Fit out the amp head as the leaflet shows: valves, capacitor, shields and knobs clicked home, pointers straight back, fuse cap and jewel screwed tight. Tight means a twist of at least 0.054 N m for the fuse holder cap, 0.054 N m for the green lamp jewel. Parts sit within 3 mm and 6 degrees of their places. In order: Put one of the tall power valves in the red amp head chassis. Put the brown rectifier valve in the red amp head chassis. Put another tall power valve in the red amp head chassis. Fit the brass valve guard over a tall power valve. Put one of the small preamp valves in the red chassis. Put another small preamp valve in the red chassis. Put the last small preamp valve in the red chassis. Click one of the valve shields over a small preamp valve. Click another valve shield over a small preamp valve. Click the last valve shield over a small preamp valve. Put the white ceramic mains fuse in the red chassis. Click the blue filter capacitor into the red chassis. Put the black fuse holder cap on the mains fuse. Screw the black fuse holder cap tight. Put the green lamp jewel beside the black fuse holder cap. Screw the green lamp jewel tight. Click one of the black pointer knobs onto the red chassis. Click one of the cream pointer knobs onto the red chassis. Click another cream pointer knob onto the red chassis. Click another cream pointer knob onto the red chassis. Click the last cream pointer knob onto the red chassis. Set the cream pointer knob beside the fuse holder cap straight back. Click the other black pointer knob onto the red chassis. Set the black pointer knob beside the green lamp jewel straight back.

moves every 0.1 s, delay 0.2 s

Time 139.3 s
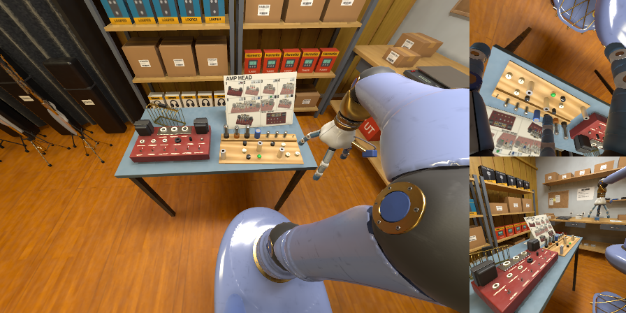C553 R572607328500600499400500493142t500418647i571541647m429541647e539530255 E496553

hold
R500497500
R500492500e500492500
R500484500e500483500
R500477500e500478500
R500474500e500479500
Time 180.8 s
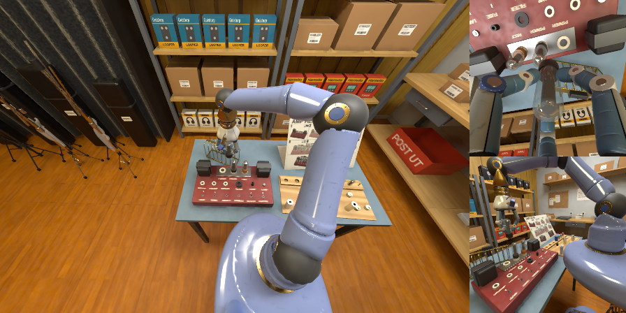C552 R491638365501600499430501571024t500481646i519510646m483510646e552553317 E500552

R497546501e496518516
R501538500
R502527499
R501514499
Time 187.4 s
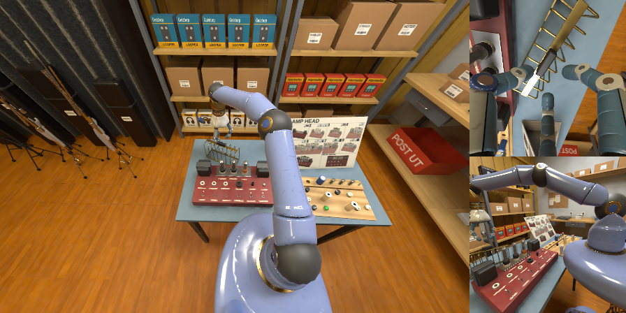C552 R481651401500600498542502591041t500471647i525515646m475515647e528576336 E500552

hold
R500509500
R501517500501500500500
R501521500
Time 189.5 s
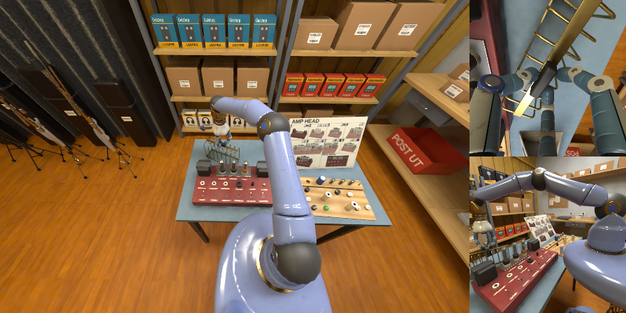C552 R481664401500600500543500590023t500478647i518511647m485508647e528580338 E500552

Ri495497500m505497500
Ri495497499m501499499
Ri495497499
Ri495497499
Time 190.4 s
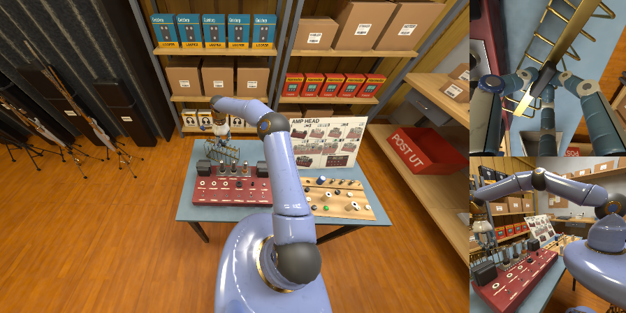C552 R481664401500600500543500590013t500478647i508506648m490506646e528580338 E500552

Rt500533480i467479464m534480468
Rm532481469
hold
hold
hold
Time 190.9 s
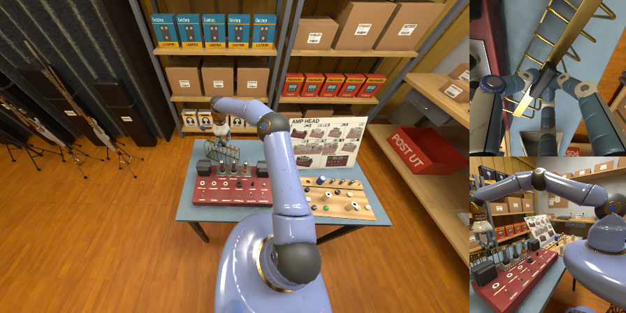C552 R481664401500600500543500591006t500481646i504505646m494504644e528580338 E500552

hold
hold
R501498499
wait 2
R500499500
R500497500
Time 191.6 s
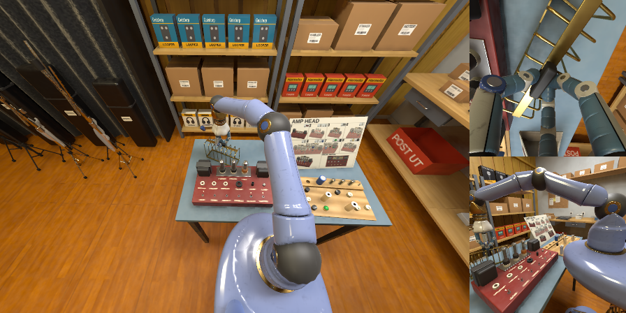C552 R482664401500600500543500590006t500481646i504505646m494505644e528580337 E500552

R500486500
R500472499500498499500
R500459498500496500500
R501450497500494500500
R503447495499492500500e502484492
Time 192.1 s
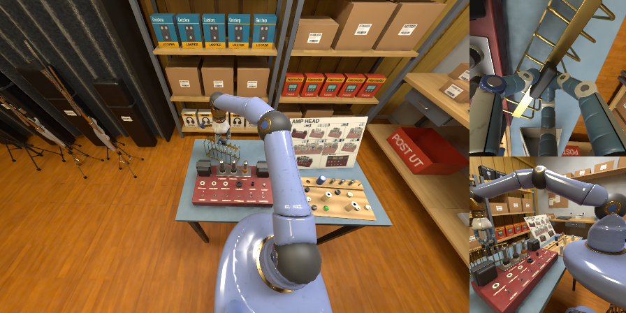C552 R482658401501600500542500591006t500481646i504505646m494505644e528577336 E500552

R503447493499491500500e502485492
R505448490500491499500e503483489
R507449486500490499500e505480486
R510453479499490500500
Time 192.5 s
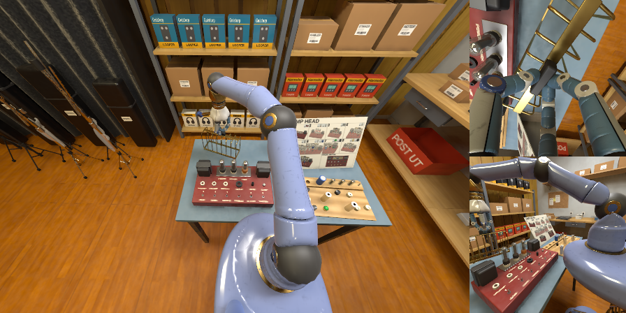C552 R482637399500600500531500595005t500481646i503505645m494505644e529570332 E500552

R514459472499490500500
R519472463499490500500
R522485456499491500500
R523496455499492499500
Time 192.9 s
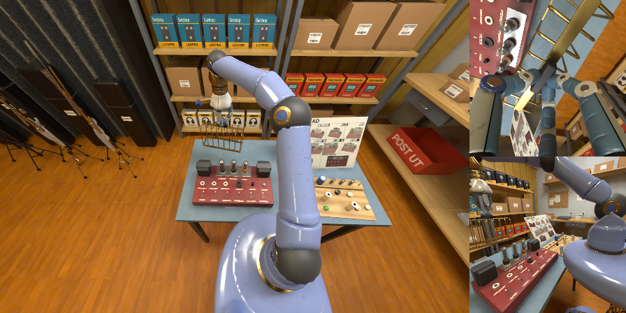C552 R487617391500600501517499599005t500481646i503505645m494505644e534559324 E500552

R521503457499493499500
R516509467e516483473
R511512479498498500500e511491485
R506508491e505497494
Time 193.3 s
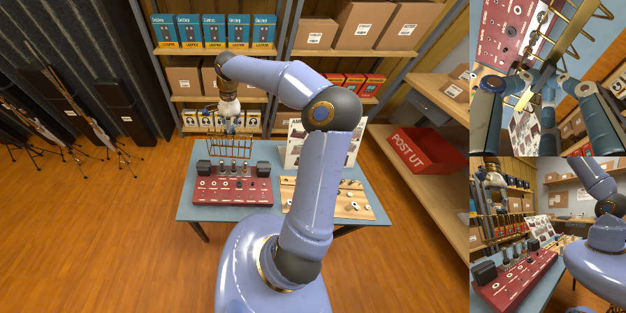C552 R495614373501600501505499600005t500481646i503505645m494505644e544545308 E500552

R501503497499499500500
hold
hold
hold
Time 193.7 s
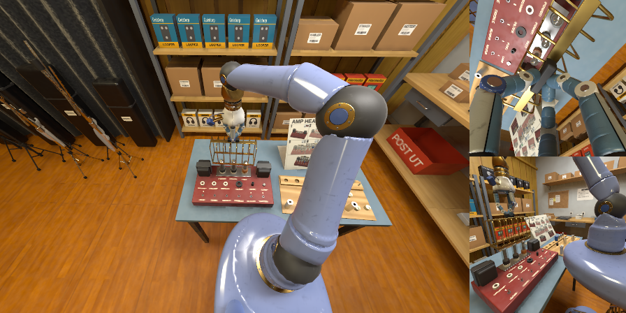C552 R498618367501600500503500600005t500481646i503505645m494505644e547542304 E500552

hold
hold
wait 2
R501502500
R500506500499499500500
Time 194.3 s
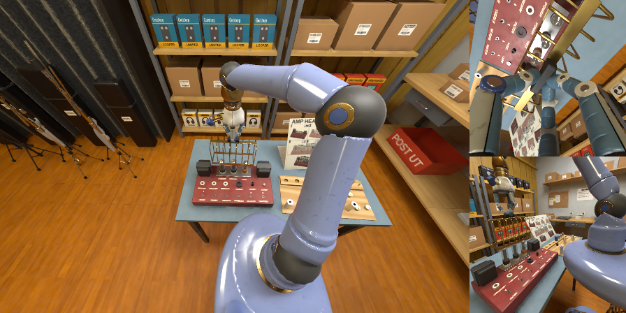C552 R498618367501600500502500600005t500481646i503505645m494505644e547542304 E500552

R500511500499498499500
R500515500
R500520500
R500523499500499500500
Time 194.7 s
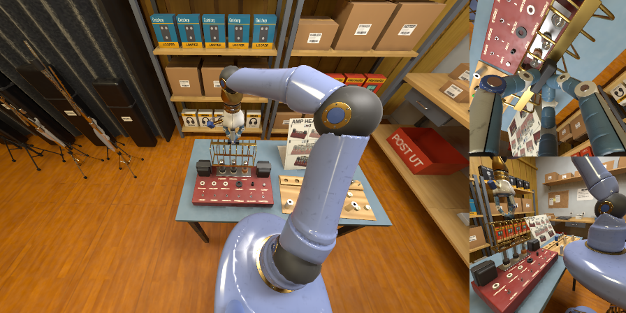C552 R498622367502600499501501600005t500481646i503505645m494505644e547543305 E500552

R500526499
R500526500
R500524500
R500521500e503507509
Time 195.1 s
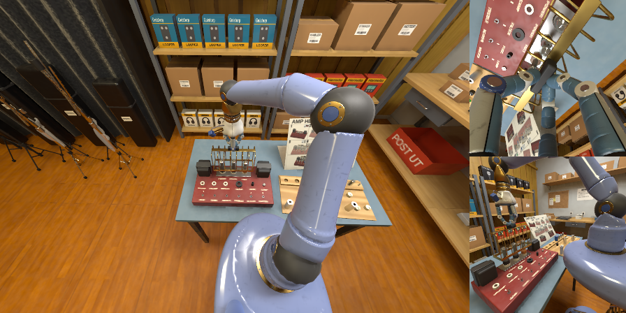C552 R498633367502600499500501600005t500481646i503505645m494505644e547545308 E500552

R501517500
R501513500
R500505499
hold
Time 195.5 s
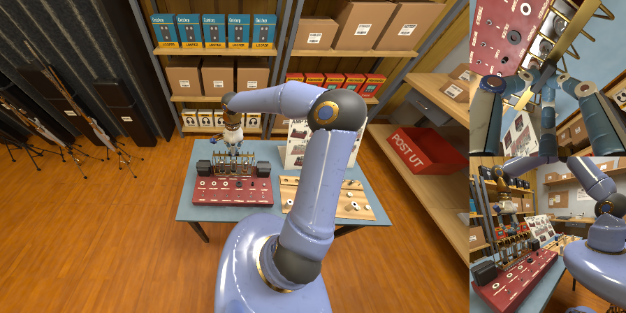C552 R498642367502600499500501600005t500481646i503505645m494505644e548548312 E500552

R500499500
R500499500
hold
hold
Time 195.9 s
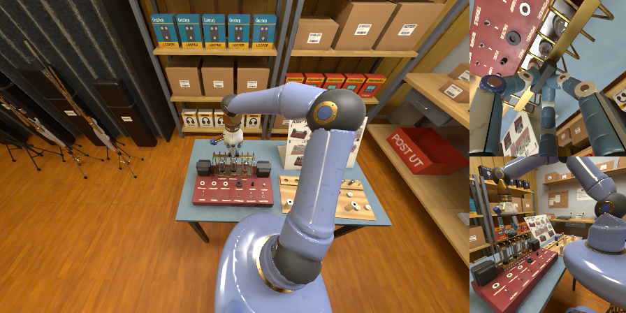C552 R498643367502600499500501600005t500481646i503505645m494505644e548549313 E500552

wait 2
R500500499
R500502498501500500500
R500503498502500500500
R500503498
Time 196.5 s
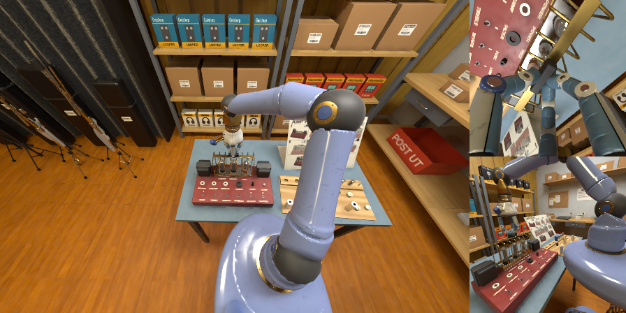C552 R498644367502600499500501600005t500481646i503505645m494505644e548549313 E500552

R500503499
R500504500
R500504500
R500503500
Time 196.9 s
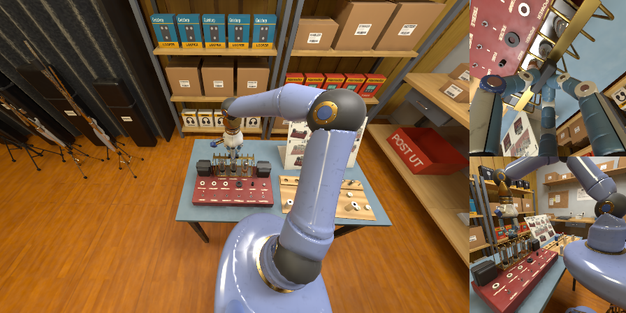C552 R498646366502600501500499600005t500481646i503505645m494505644e548548312 E500552

R500503500
R501504500
R500499500
R500498499
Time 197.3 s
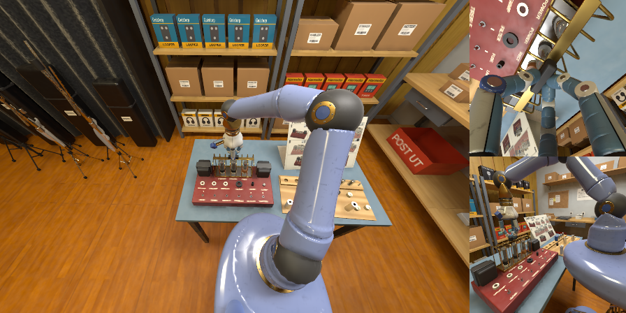C552 R498647367502600501500499600005t500481646i503505645m494505644e547549313 E500552

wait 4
Rt500529482i469480467m530481471
R501499500t500515493i483489487m516490489
Rt500499500i499500500m501500500
R500498499i501500500m499500500
R500497499t500499500i501500500m499500500
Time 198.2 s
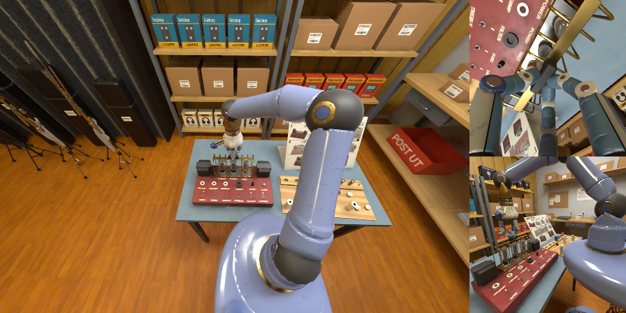C552 R498647367502600501500499600006t500481646i504505646m494505644e547549313 E500552

R500495499t500499499i501500499m499500499
R501492500t500498499i502501499m498501499
R503484500t500491500i513506499m489506501
R507477499t500489501i520509500m485508502
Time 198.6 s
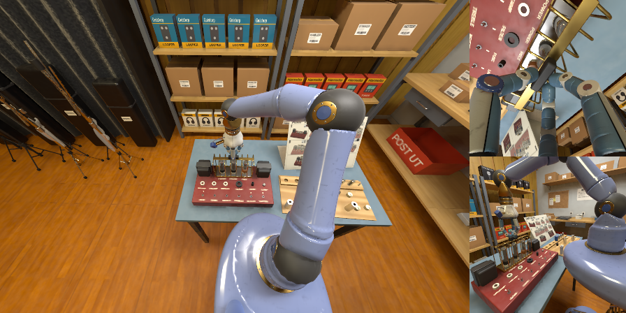C552 R498646366502600501500499600012t500478646i507507646m492506645e547548312 E500552

R523477497500501500500t500493501i516507501m487507502
R540481496t500499500m492504501
R551487495499501499500t500502500e519489475
R554492495499501499500t500503500i501500500e519491477
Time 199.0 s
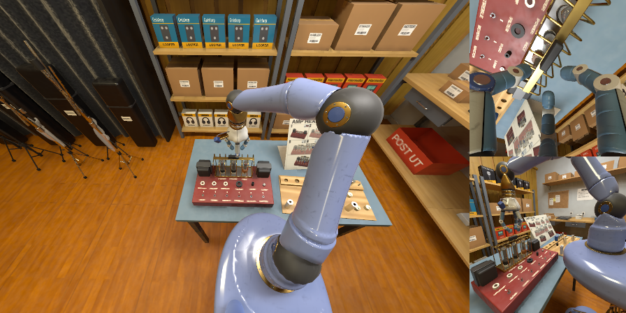C552 R505637366502600501501499600041t500468647i524514646m478514646e549544307 E500552

R554496495499501500500m499500500e516492477
R555498494500502500500e514494478
R555499494
R555500494499502499500
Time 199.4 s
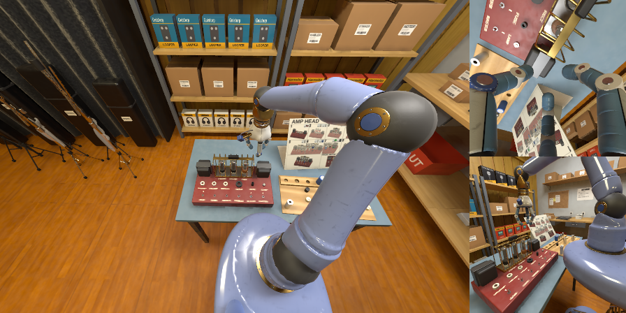C552 R528634364501600501502499600042t500471647i525515647m476515647e557540296 E500552

R555500495
R555500495499502500500
R555499495500502500500e516502489
R555500494500502499500e518503490
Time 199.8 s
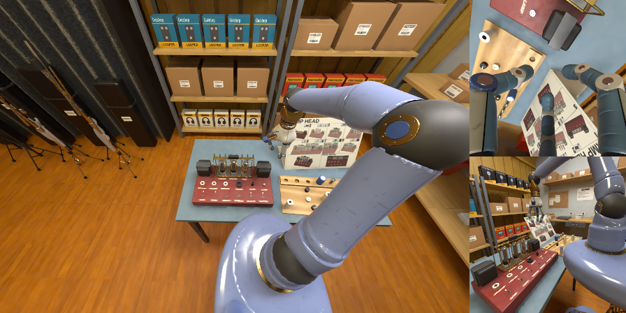C552 R551634361501600500505500600042t500471647i525515647m475515647e562538288 E500552

R555500494500502499500
R555500494500502499500
R556500495500502499500
R555500495500502500500
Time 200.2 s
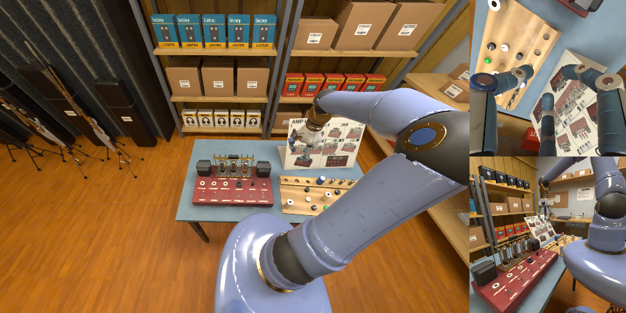C552 R575634359501600500508500600042t500471647i525515647m475515647e569540284 E500552

R555500495499502500500e523512497
R555500494499502499500e524514497
R555500494500502499500
R554500494500502499500
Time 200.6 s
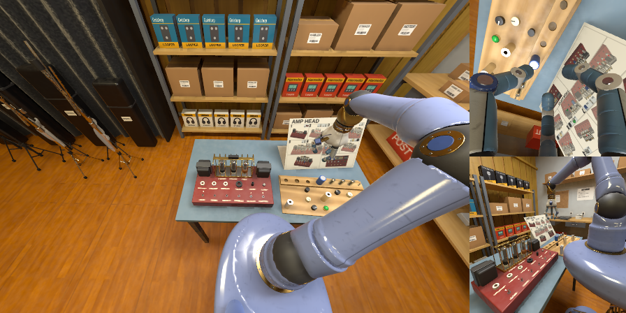C552 R599634356501600500510500599042t500471647i525515647m475515647e578544282 E500552

R554502495500502499500
R554505495
R554509495500502499500
R552515495e526526505
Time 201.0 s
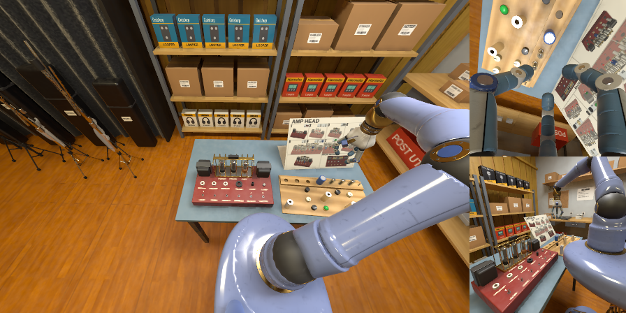C552 R622634354500600500513500599042t500471647i525515647m475515647e588550282 E500552

R548524495500502499500
R543532496
R535540497500501499500
R527545498501501499500
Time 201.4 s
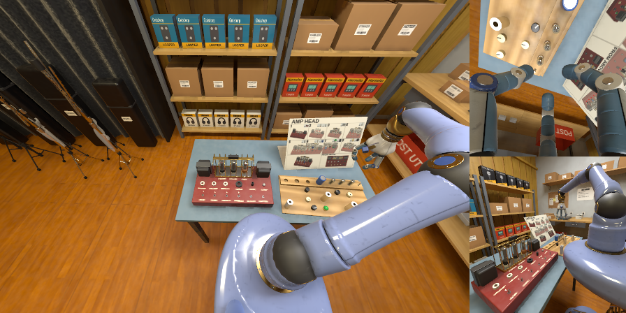C552 R644643352500600499515501599042t500471647i525515647m475515647e599562285 E500552

R518547499501502499500
R511546500
R505538501e510520503
R502528501
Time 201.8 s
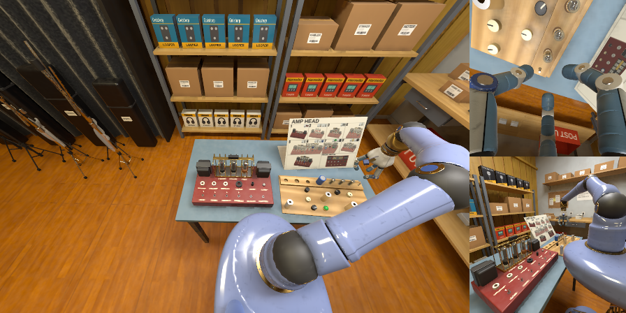C552 R654662350500600499518501598042t500471647i525515647m475515647e606575288 E500552

R500515500
hold
hold
hold
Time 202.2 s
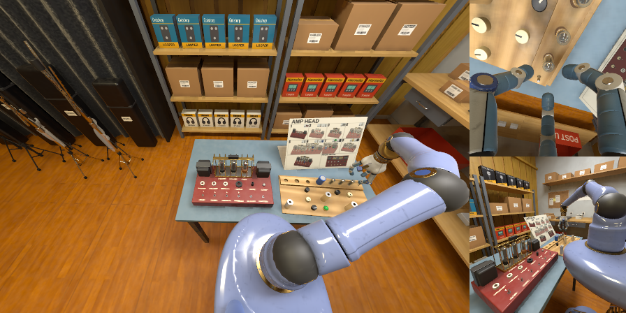C552 R655672350501600500518500598042t500471647i525515647m475515647e609581289 E500552

hold
R500500500
R500501500
hold
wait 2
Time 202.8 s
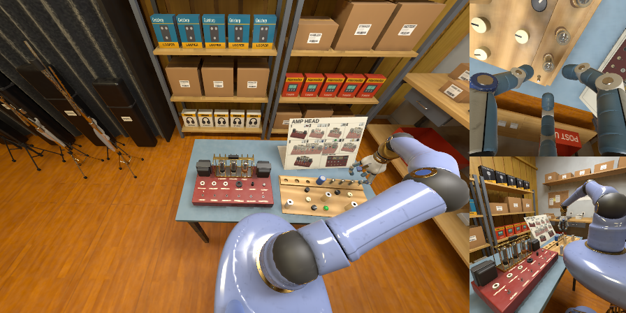C552 R655672350501600500518500598042t500471647i525515647m475515647e610581289 E500552

R500509500500500501500t500504500i496498500m503498500
R500519500t500508497i490494496m510494496
R500524500t500502500i499499500m501499500
R499522500500500500500t500504499i495497498m505497498
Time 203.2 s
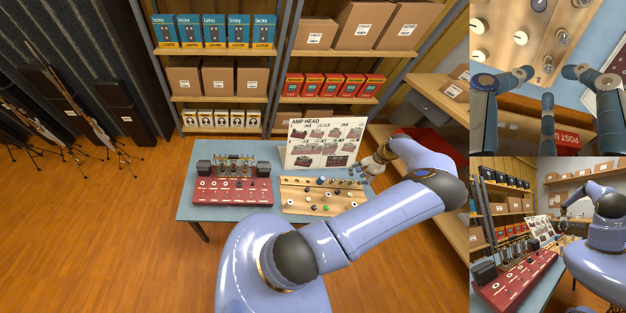C552 R655675350500600500518500598037t500474646i523514646m477514646e610582289 E500552

R499518500t500512495i485492493m514492493
R500514500t500501500i498499500m502499500
R500508500t500495502i506503503m494503503
Rt500492504i509505505m491505505
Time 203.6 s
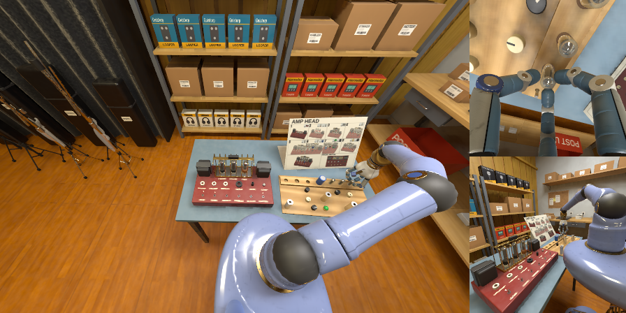C552 R655683350500600500518500598016t500483643i513508642m486508642e611587291 E500552

Rt500496502m495503503
Ri502501501m498501501
hold
Rt500501499i499500499
Rt500506499i494497499m505497499
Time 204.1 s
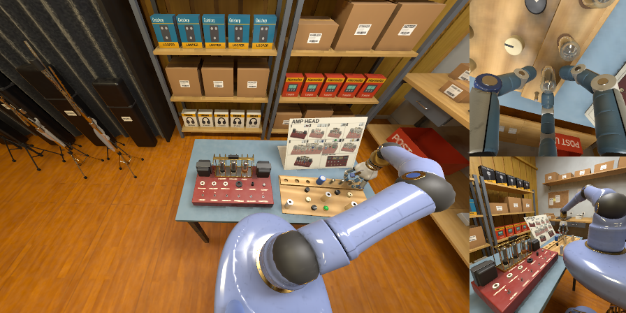C552 R655685350500600500518500598034t500475647i522512647m478512647e612588291 E500552

Rt500505500i495497500
Rt500504500i496497500m505497500
Rt500504500i496497500m504498500
Rt500505500i495497500m504498500
Ri495498500m505497500
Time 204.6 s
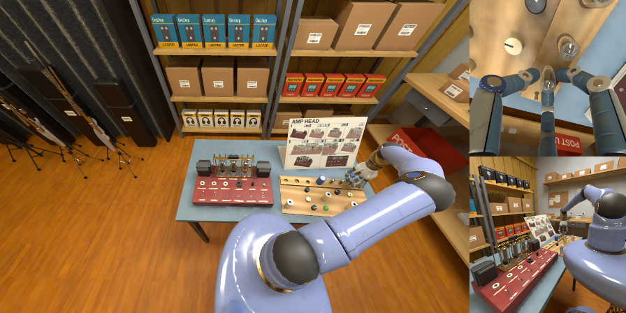C552 R655685350500600500518500598023t500480646i517509647m483510647e612588291 E500552

Ri499500500m501500500
Rt500506497i491495495m508495495
Rt500512494i483490490m516491490
Rt500516491i478487485m522487486
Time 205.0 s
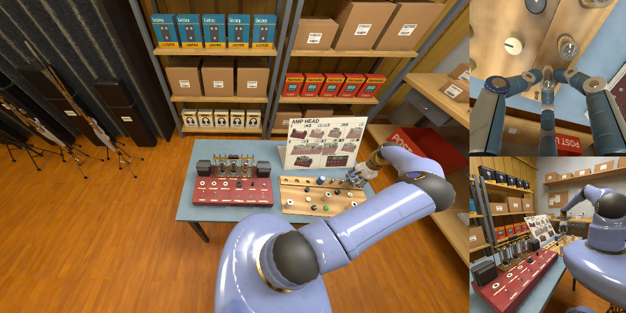C552 R655685350500600500518500598018t500484647i515508648m485509647e612588291 E500552

Rm521488487
hold
Ri479489487
hold
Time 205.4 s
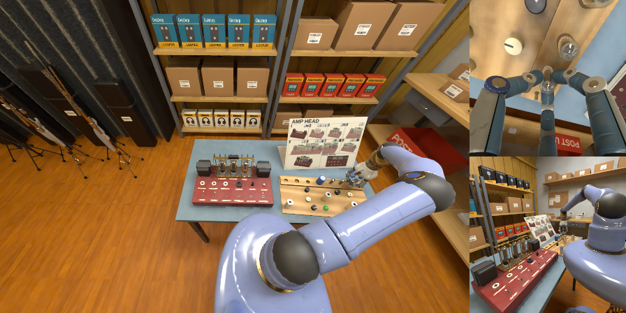C552 R655685350500600500518500598014t500485646i513507646m486508646e612588291 E500552

hold
R500488500
R499475500
R494463500
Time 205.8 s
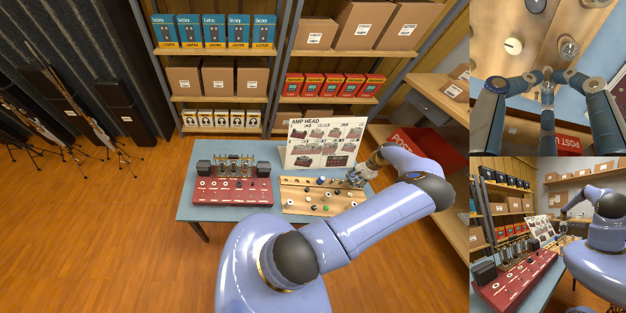C552 R655684350500600500518500598014t500485646i513507646m486508646e611588291 E500552

R489454500e492474492
R480451499
R471454499
R460460500499499501500
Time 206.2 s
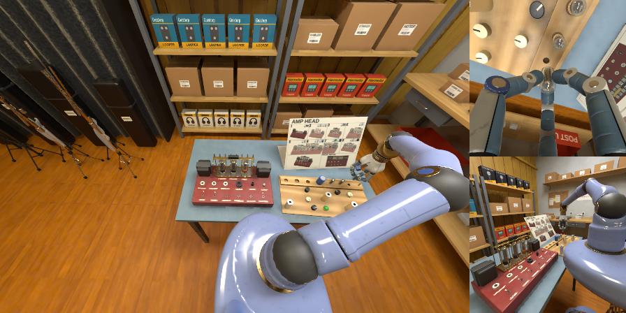C552 R652667350500600500518500598014t500485646i513507646m486508646e609579288 E500552

R452469499
R448479499500499501500
R445486499e477472491
R442492499e478476493
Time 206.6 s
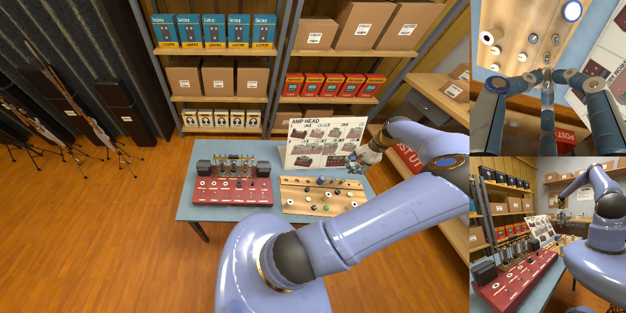C552 R635652350501600500517500599014t500485646i513507646m486508646e600562284 E500552

R442497499e478479496
R442499499499499501500
R442500500
R442500500500499502500
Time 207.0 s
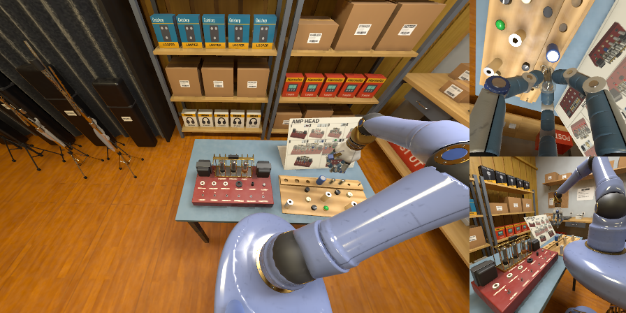C552 R610649350501600500516500599014t500485646i513507646m486508646e589551281 E500552

R442500499
R441500499500499501500e478488502
R441500499e479490503
R442500499500499501500
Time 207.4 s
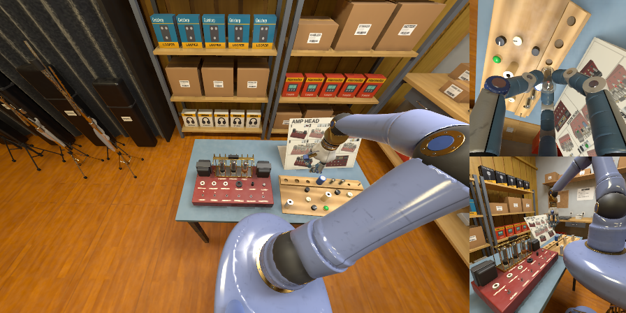C552 R586649349500600500515500599014t500485646i513507646m486508646e578543281 E500552

R442500500
R441500500500499501500
R443500499
R443500499499499501500e485498509
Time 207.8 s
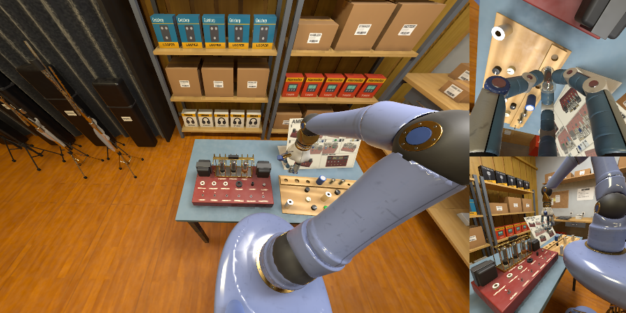C552 R561649349500600500514500599014t500485646i513507646m486508646e568539283 E500552

R442500499m522489487e487500512
R442500500500499501500e486500513
R443500499e485501515
R443500499500499501500e485503517
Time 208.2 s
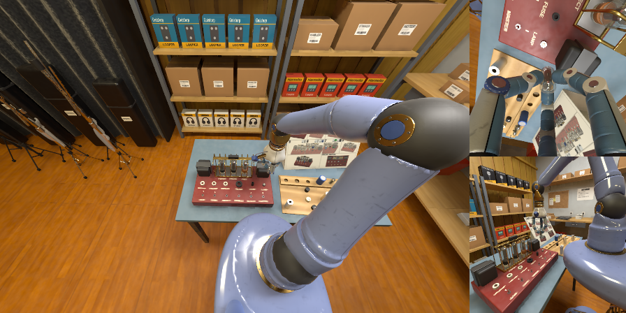C552 R536649349501600499512501599014t500485646i513507646m486508646e559538287 E500552

R442500499e485505520
R442499500500499501500
R442500499
R444500499
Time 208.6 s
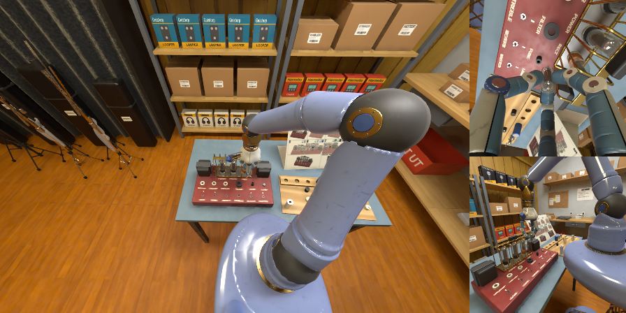C552 R512649348501600499511501599014t500485646i513507646m486508646e552539295 E500552

R443501499500499501500
R443502500
R443505499e474516525
R444509499e472519525
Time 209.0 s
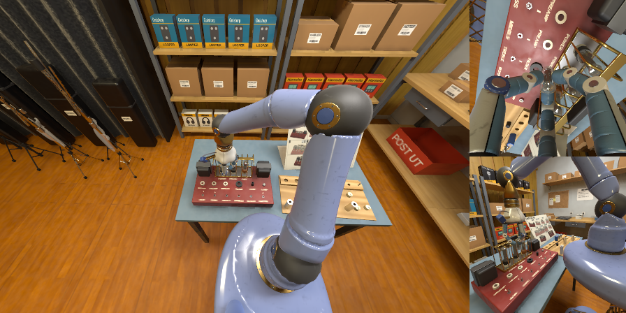C552 R487650348501600499510501599014t500485646i513507646m486508646e543543305 E500552

R447515499501499501500
R456524499
R469531500
R484532501
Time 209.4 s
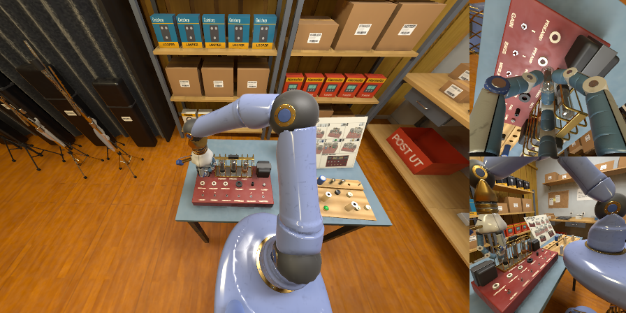C552 R464655347501600499509501600014t500485646i513507646m486508646e529551316 E500552

R496526501
R501515500
hold
hold
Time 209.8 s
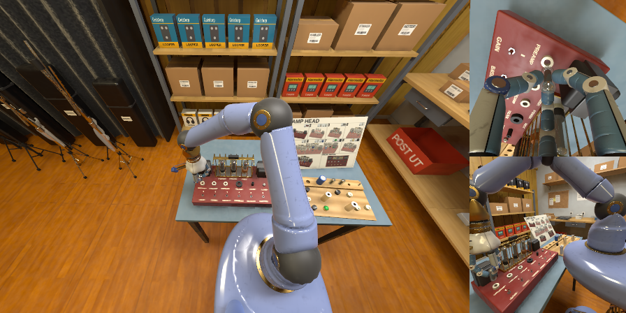C552 R458667347501600499509501600014t500485646i513507646m486508646e520559322 E500552

R500500500500500501500
R500500500
hold
hold
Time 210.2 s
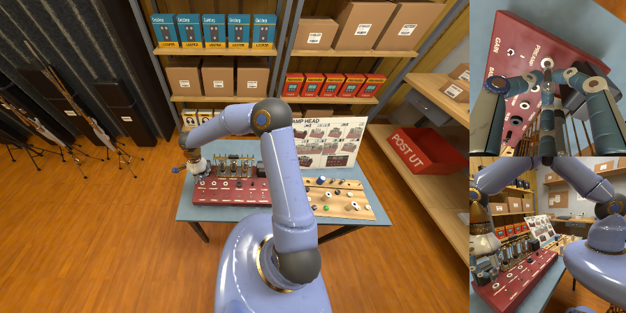C552 R458667347500600499509501600014t500485646i513507646m486508646e520559322 E500552

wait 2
R500501500
R500503499
R501505499
R501505499501500500500i478490487m522490486
R500505499
